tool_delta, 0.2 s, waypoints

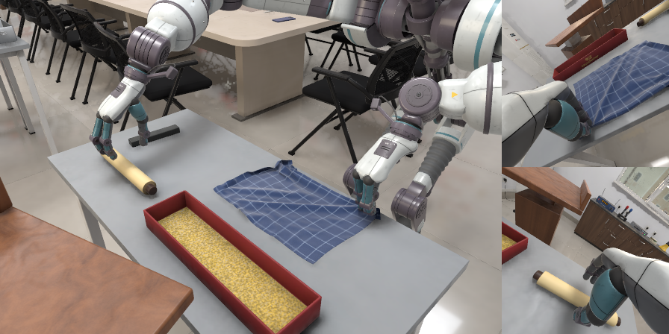R -327 492 865, 0 100 0, -75 1 -66, 68, tips 21 14 153, 30 102 155, 6 102 155. L 253 555 691, 0 100 0, 71 0 70, 0, tips 19 -49 154, 29 -63 155, 5 -60 154. Base. Camera 1363, -1 55 84, 100 2 0

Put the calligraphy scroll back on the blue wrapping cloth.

R489510513500499501501t500500500i500500500m500500500 L500501500t506468487i499521490m501508496 B500500500
